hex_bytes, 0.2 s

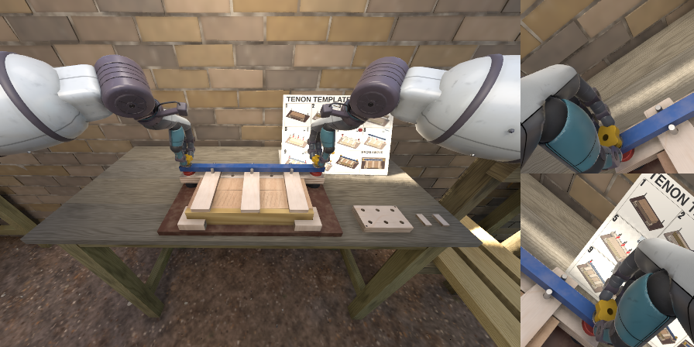R 186 293 475, -1 100 -1, -17 1 99, 25, tips 21 34 153, 30 80 154, 5 79 154. L -240 292 478, -2 100 -1, 1 -1 -100, 25, tips 22 -34 153, 30 -82 154, 5 -78 157. Camera 422, 0 60 80, 100 0 0

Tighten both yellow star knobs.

80480A8087E980EBA1EA48008008008008008008008008007F18048048067F4BA3EC48027BF7E38028207F87FA81E7EF
